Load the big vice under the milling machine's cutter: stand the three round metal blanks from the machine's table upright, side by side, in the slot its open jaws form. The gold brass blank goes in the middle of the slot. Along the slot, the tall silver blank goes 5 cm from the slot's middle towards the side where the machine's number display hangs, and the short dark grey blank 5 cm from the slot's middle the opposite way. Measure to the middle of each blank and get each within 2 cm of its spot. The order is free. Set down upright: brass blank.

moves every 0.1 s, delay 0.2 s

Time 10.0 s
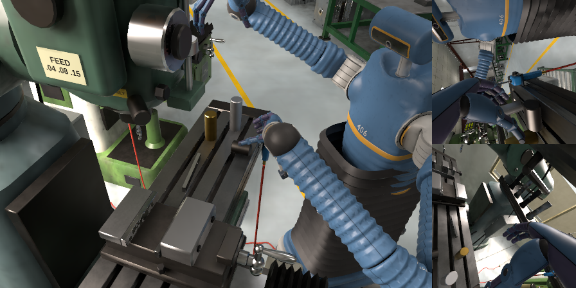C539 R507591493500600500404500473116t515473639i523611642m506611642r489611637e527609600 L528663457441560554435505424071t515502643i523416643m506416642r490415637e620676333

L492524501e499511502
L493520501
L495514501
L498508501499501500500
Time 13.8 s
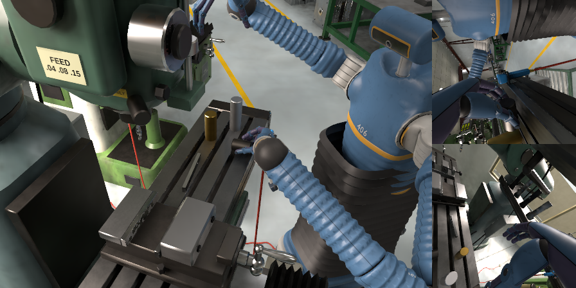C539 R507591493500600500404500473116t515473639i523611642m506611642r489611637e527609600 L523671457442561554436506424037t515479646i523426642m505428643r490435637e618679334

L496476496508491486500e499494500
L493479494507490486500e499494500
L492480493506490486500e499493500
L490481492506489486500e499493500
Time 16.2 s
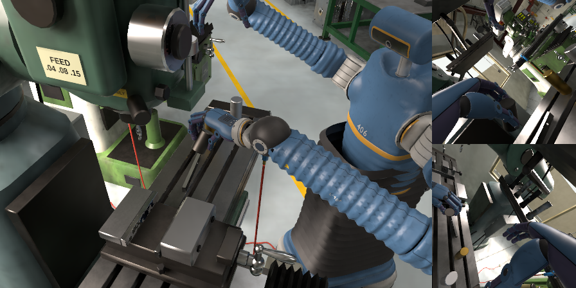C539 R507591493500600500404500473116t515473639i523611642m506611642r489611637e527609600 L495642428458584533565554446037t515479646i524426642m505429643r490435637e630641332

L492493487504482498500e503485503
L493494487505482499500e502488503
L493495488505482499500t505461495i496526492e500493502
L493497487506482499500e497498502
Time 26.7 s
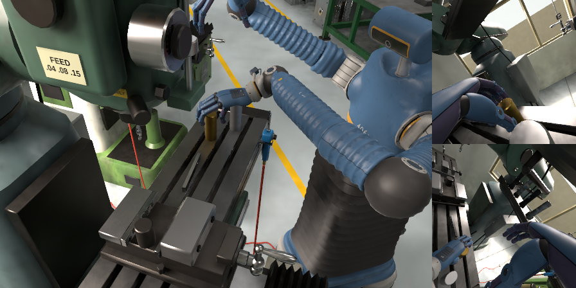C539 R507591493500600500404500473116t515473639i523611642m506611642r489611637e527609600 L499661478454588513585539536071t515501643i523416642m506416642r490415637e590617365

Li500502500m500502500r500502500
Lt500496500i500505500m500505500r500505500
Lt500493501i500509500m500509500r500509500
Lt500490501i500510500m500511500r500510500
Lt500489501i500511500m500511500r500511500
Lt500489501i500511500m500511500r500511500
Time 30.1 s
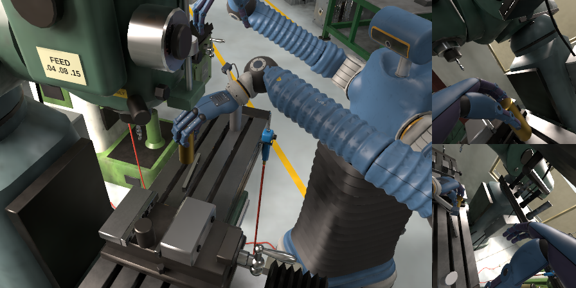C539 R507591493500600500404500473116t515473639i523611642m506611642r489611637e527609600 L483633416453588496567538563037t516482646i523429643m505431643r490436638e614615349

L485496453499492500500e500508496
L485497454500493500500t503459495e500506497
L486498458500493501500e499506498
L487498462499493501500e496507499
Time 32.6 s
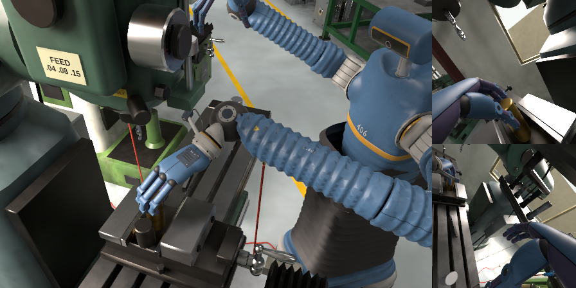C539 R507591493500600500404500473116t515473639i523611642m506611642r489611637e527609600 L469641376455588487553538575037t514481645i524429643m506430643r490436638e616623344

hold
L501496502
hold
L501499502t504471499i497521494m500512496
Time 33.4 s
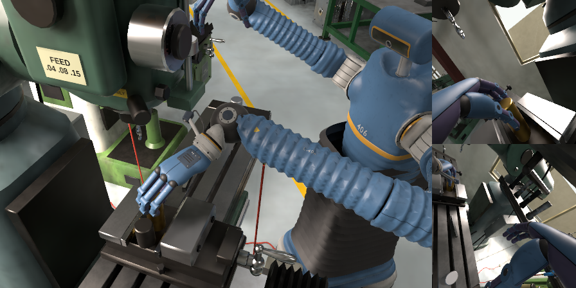C539 R507591493500600500404500473116t515473639i523611642m506611642r489611637e527609600 L470642376454588487553539575038t514482645i524428644m506429644r490436638e616624343

Lt500499500i500499500m500499500
Lt500501500i500497500m500497500r500496500
Lt501507500i499494499m500494499r500492500
Lt501512499i499493499m500493499r500487500
Lt502516498i499493499m500492499r500487500
Lt501509498i500496499m500496499r500491500
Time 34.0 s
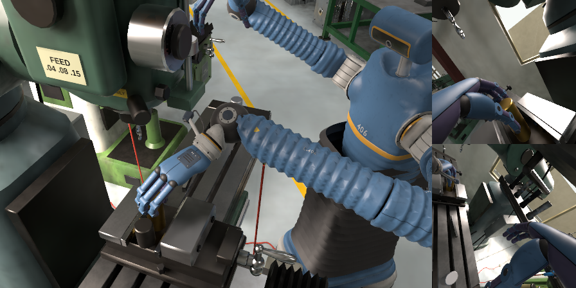C539 R507591493500600500404500473116t515473639i523611642m506611642r489611637e527609600 L470642376454588487553539575048t514487645i524424643m506425644r490431638e616624343

Lt500503499i500499500
Li500501500
Lt500498500
Lt500499500
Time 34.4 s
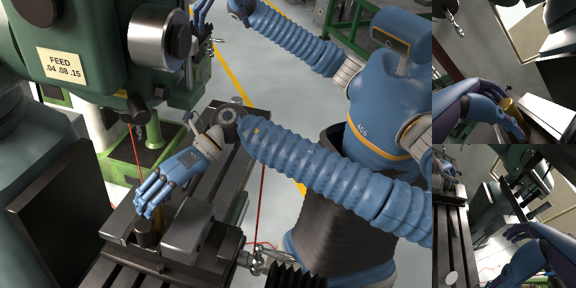C539 R507591493500600500404500473116t515473639i523611642m506611642r489611637e527609600 L470642376454588487553539575066t515499643i523418642m506418642r490418638e616624343

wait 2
R504508502496497501500t500502501i500498500m500498500r500498500e501506514 L502486498
R506520503492493502500t500505502i500495500m500495500r500495500e503511530 L505474493
R508528506490490502500t500508502i500492500m500492500r500492500e503520539 L512468486
R509532506488488502500t500510502i500490500m500490500r500490500e498533537 L520470478
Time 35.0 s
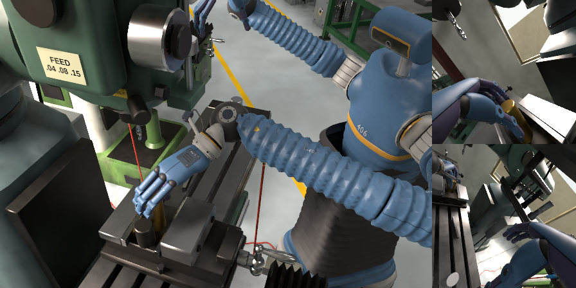C539 R508595492499600495405497468116t515475639i523608642m506609642r489609637e528611606 L470638374455588487553538575065t515499643i523418642m506418642r490418638e617623343

R509535504487488502500t500510501i500489500m500489500r500489500e495543535 L528478469
R508535503487488502500t500507503i500489500m500489500r500489500 L533485463
R508535503487488502500t500510500i500489500m500489500r500489500 L536489460e535510482
R509535503487488501500t500509500i500489500m500489500r500489500 L537491460e534510484
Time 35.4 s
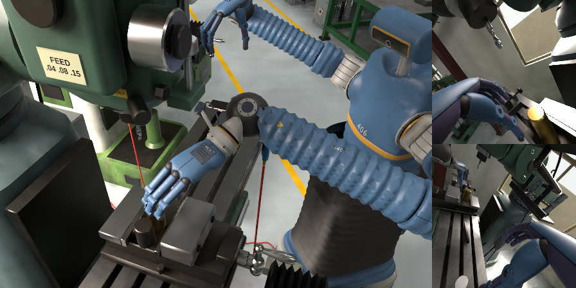C539 R511608493497598480411489455096t515486642i523597642m506597642r489598637e527621618 L479629363454588487553539575065t515499643i523418642m506418642r490418638e625622340

R509535504487487501500t500504498i500495500m500495500r500495500 L537491462e535511485
R508536504487487502500t500503499i500496500m500495500r500496500 L537491462e535513486
R507536504487488502500t500505500i500499500m500499500r500498500 L537491462e533513488
R507536504487488502500t500509503i500493499m500496499 L536492463500500499500e531515489
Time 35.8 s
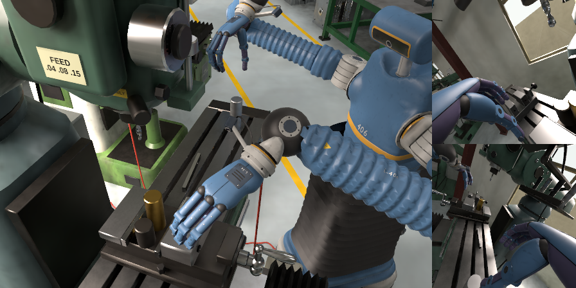C539 R515625493500592460423475442080t515491643i523586642m506586642r490587637e528645635 L497625344454588487553539575065t515499643i523418642m506418642r490418638e645628331

R506533504488489502500t500497499i500499500m500499500 L534492465e529513491
R505528503490490501500t500497497 L531494468
R503517502494494500500t500496496 L526495474
Rt500501499 L519497480
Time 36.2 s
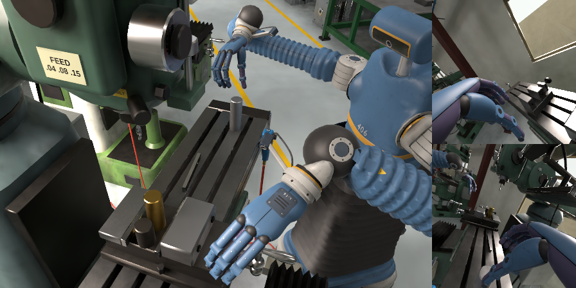C539 R517638493504585447433463436073t515495644i523582642m506584642r490585637e532659644 L510623330455588487554538575065t515499643i523418642m506418642r490418638e656633327

Rt500504501 L510497489
Rt500510503i500494500m500497500 L504498497
Rt500524505i499486498m500493499
Rt500500499i500501500m500501500
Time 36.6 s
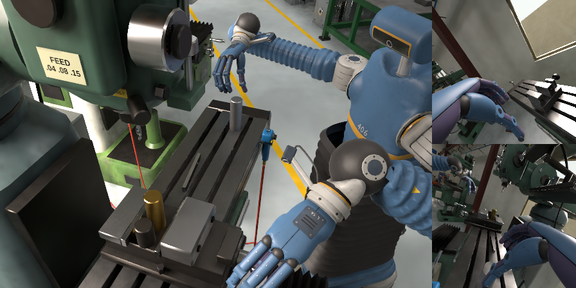C539 R517641493507583444435461435070t515498643i523583642m506584642r490585637e534665647 L516623322455588487554538575065t515499643i523418642m506418642r490418638e664637326

Rt500494498m500503500
hold
R502498502
R502497502
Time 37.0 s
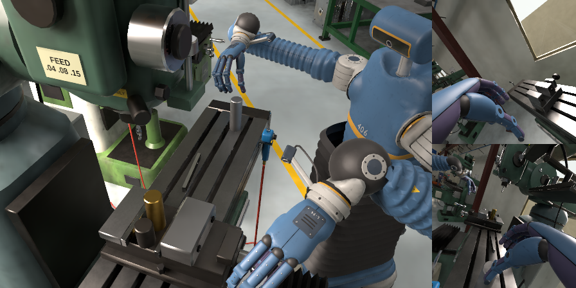C539 R517641493507583444435461435069t515500643i523583642m506584642r490585637e534665647 L516623323455588487554538575065t515499643i523418642m506418642r490418638e664637326

hold
R501498502
hold
hold
R502509501
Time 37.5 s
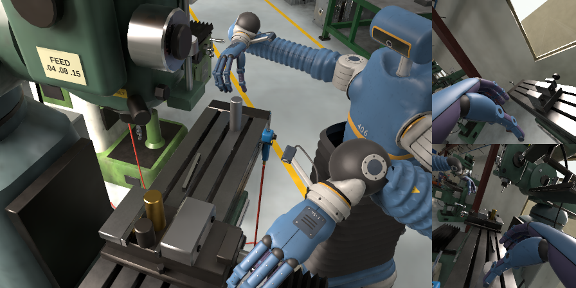C539 R518641493507583444435461435070t515499643i523584642m506584642r490585637e534664647 L516623323455588487554538575065t515499643i523418642m506418642r490418638e664637326

R503519501
R503526501
R504527501 L501497502
R504524501
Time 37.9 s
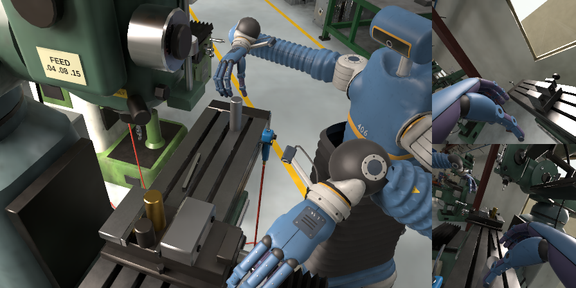C539 R518646493507583444435461435070t515499643i523584642m506584642r490585637e534667648 L516623322455588487554538575065t515499643i523418642m506418642r490418638e664637326

R503517501
R502509501
hold
hold
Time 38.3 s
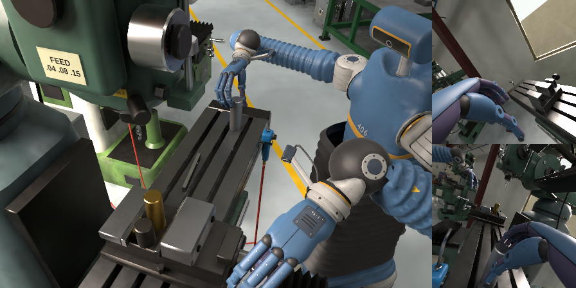C539 R519656493507583444435461435070t515499643i523584642m506584642r490585637e536672651 L516623323455588487554538575065t515499643i523418642m506418642r490418638e664637326

hold
Rt500503500i500496500m500497500r500497500
Rt500506501i500493500m500493500r500493500
Rt500510501i500490500m500490500r500490500
Rt500511501i500489500m500489500r500489500
Rt500512501i500489500m500489500r500489500
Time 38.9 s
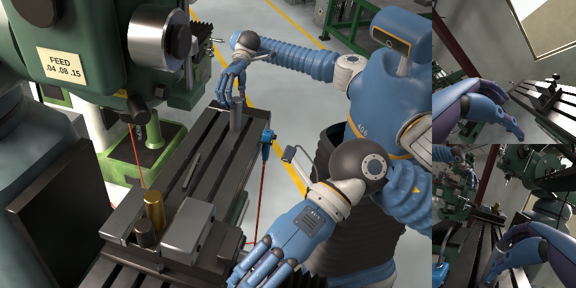C539 R519656493507583444435461435061t515503643i523579642m506579642r490580637e536672651 L516623323455588487554538575065t515499643i523418642m506418642r490418638e664637326

Rt500511501i500500499m500489500r500489500
Rt500506501i499496499m500499499r500496500
Rt501523501i498487496m500495497r500499500
Rt502539499i498477493m500490495
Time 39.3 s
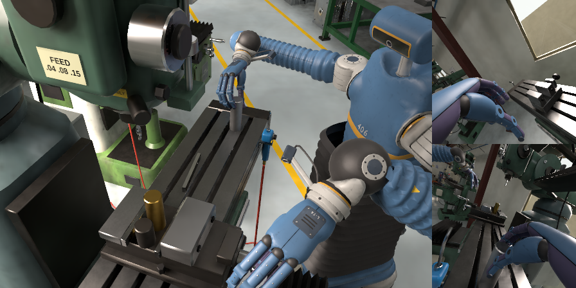C539 R519656493507583444435461435043t515513644i523573642m506570643r490566638e536672651 L516623323455588487554538575065t515499643i523418642m506418642r490418638e664637326

Rt503543497i498475492m500487495
Rt503541496i497472491m500484495r500499500
Rt504539495m500483494r500498500
hold
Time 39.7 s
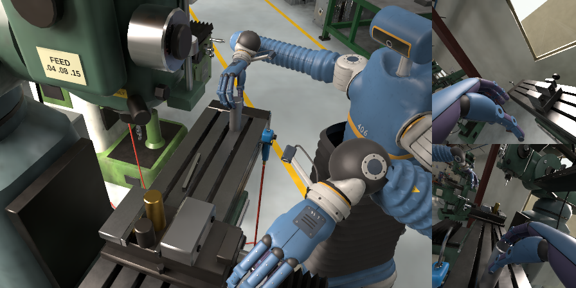C539 R519656493507583444435461435037t514520646i524572642m506572642r490567638e536672651 L516623323455588487554538575065t515499643i523418642m506418642r490418638e664637326

hold
hold
R501488502
R501477501e496488496
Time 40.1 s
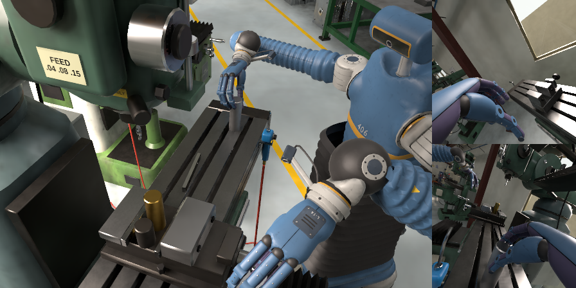C539 R519656493507583444435461435036t514520646i524571643m506572642r490565637e536672650 L516623323455588487554538575065t515499643i523418642m506418642r490418638e664637326

R499466495500504501500
R496461488500509501500
R491464474500512500500t506539495
R485472461500514500500
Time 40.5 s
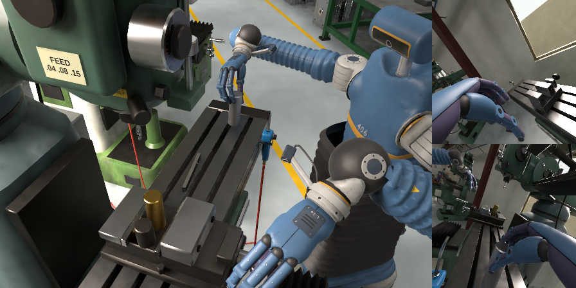C539 R518647491504583444432461437036t514521646i524571643m506572643r490565637e532665645 L516622323455588487554538575065t515499643i523418642m506418642r490418638e664637326

R482480453499515501500
R481486452499515501500 L501498501
R481489452500515501500
R481490451500515501500
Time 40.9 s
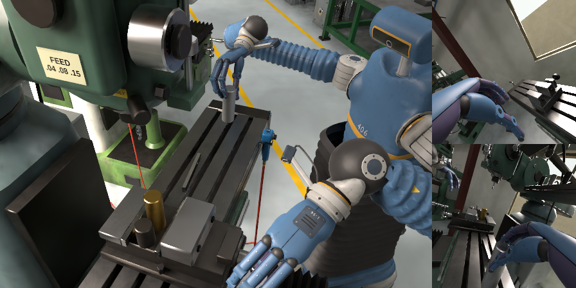C539 R511636473493583444421461453035t515522646i524572643m506572643r490565637e520656622 L516623322455588487554538575065t515499643i523418642m506418642r490418638e664637326

R481491450500516501500
R481492451500516501500
R480492450499515501500
R480491450499515501500
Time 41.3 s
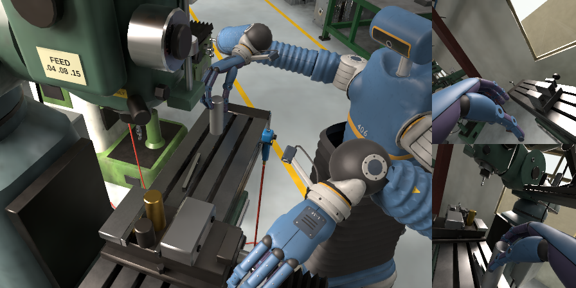C539 R502633452481583448412462471035t516522646i524572643m506572643r490565637e513647596 L516623322455588487554538575065t515499643i523418642m506418642r490418638e664637326

R480491450500515501500
R481491451500516501500
R481492451500516501500
R480493450500515501500
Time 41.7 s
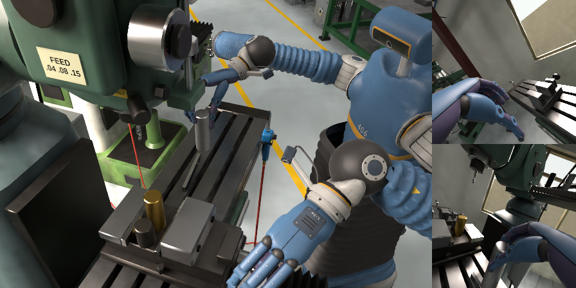C539 R492631430470583453408462491035t516522646i524572643m506572643r490565637e513638569 L516623322455588487554538575065t515499643i523418642m506418642r490418638e664637326

R480494449500515501500
R481495450499515501500e520474434
R482497452499514501500e524474436
R484497457500513501500
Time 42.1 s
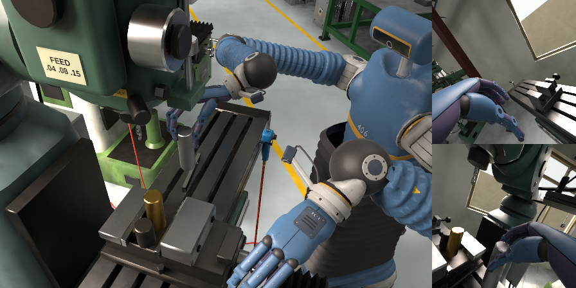C539 R484629411462583460408462509035t516522646i524572643m506572643r490565637e516633549 L516623322455588487554538575065t515499643i523418642m506418642r490418638e664637326

R487500465500511501500e523491444
R490499474500508502500e522488457
R495498488499505502500e515490475
R499498499e506499487 L501498503
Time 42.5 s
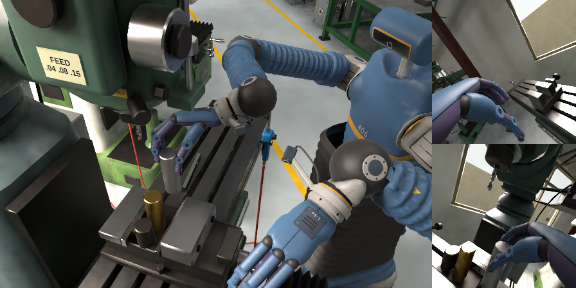C539 R477629392455583468411462526035t516522646i524572643m506572643r490565637e526624525 L516623322455588487554538575065t515499643i523418642m506418642r490418638e664637326

Re502502493
hold
R501499500
R500501496
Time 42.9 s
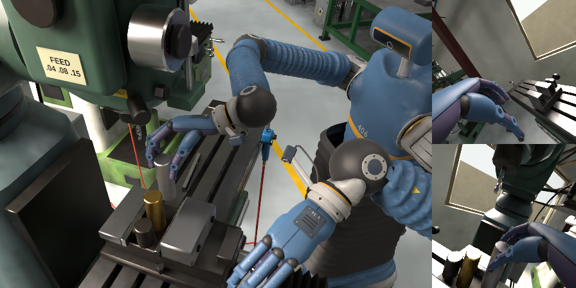C539 R475629388452582469413461530035t516522646i524572643m506572643r490565637e529620520 L516623323455588487554538575065t515499643i523418642m506418642r490418638e664636326

R499504494t503537495e506500487
R498506494499500501500e506498489
R499506495498500501500e505500490
R500507498e503503491
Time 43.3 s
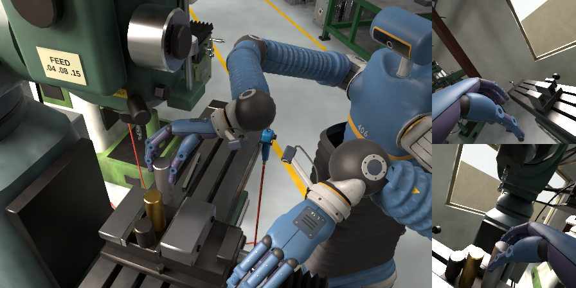C539 R475631386453582469413461530035t516522646i524572643m506572643r490565637e530620519 L516623322455588487554538575065t515499643i523418642m506418642r490418638e664636326

R501507500
R501505501
R502504501
R502503501
